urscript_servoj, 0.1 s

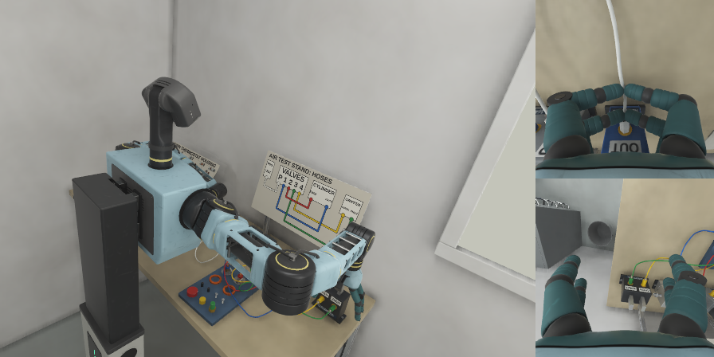R joints 67 108 -71 112 -84 85 83, 320 -507 219, 0 0 -100, -21 98 0, 112, tips 19 -66 131, 19 66 131, -19 66 131, -19 -66 131. L joints 79 42 -109 110 71 -68 -18, 402 143 45, 4 0 -100, 1 100 0, 0, tips 19 7 109, 19 -9 109, -19 -6 109, -19 6 108. Torso joints 826. Base. Camera -380 -732 856, 72 57 -39, 66 -73 15
servoj([1.1627, 1.8850, -1.2359, 1.9561, -1.4744, 1.4780, 1.4469]) # right
rq_move(0) # right
set_thumb([0.019, -0.066, 0.131]) # right
set_index([0.019, 0.066, 0.131]) # right
set_middle([-0.019, 0.066, 0.131]) # right
set_ring([-0.019, -0.066, 0.131]) # right
servoj([1.3860, 0.7412, -1.9076, 1.9160, 1.2338, -1.1807, -0.3144]) # left
rq_move(255) # left
set_thumb([0.019, 0.007, 0.109]) # left
set_index([0.019, -0.009, 0.109]) # left
set_middle([-0.019, -0.006, 0.109]) # left
set_ring([-0.019, 0.006, 0.108]) # left
set_torso([0.826])
set_base([0.000, 0.000, 0.0000])

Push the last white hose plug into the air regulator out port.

servoj([1.1617, 1.8784, -1.2350, 1.9508, -1.4761, 1.4800, 1.4479]) # right
rq_move(1) # right
servoj([1.3874, 0.7388, -1.9028, 1.9103, 1.2431, -1.1851, -0.3195]) # left
rq_move(254) # left
set_thumb([0.019, 0.001, 0.105]) # left
set_index([0.019, 0.000, 0.103]) # left
set_middle([-0.019, 0.000, 0.104]) # left
set_ring([-0.019, 0.000, 0.104]) # left
set_base([0.000, 0.000, -0.0003])
